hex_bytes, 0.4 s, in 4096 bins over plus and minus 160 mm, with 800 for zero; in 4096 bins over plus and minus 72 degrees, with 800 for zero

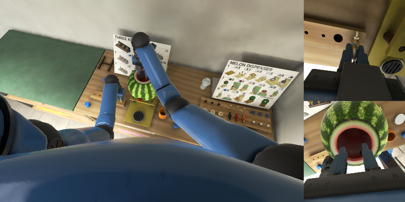R -47 648 463, 0 100 1, 89 0 -46, 36. L -225 877 411, 0 100 0, 97 0 -26, 15. Base. Camera 962, 0 91 41, 100 0 0

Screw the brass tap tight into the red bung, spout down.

8008008008008008009E88057FD762800800800E6E800800800
